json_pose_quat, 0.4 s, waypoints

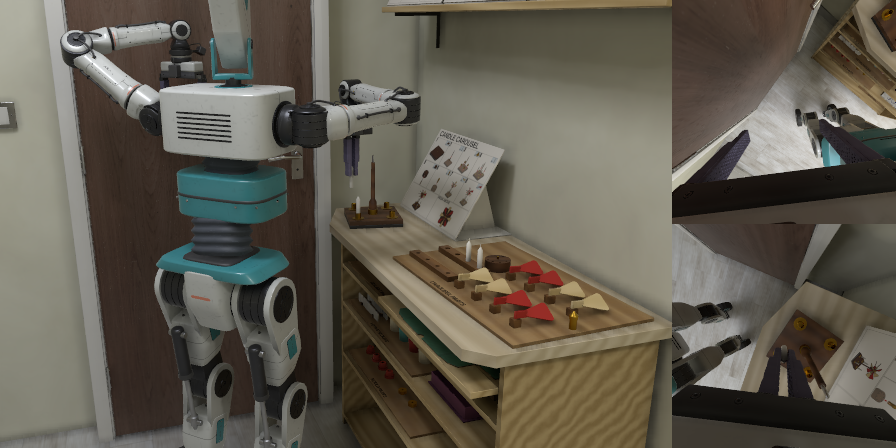R 496 -136 1016, -2 -1 -100, 84 -54 -1, 12. L 262 327 1198, 0 0 -100, 0 -100 0, 128. Base. Camera -1441 -1078 1492, 85 44 -29, 46 -89 -1
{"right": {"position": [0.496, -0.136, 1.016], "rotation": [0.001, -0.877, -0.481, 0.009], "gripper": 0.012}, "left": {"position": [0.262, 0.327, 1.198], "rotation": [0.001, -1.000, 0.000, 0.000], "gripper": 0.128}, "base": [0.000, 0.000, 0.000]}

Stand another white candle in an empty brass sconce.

{"right": {"position": [0.551, -0.115, 0.963], "rotation": [-0.001, -0.877, -0.481, 0.000], "gripper": 0.000}, "left": {"position": [0.262, 0.326, 1.198], "rotation": [0.000, -1.000, 0.000, 0.000]}}
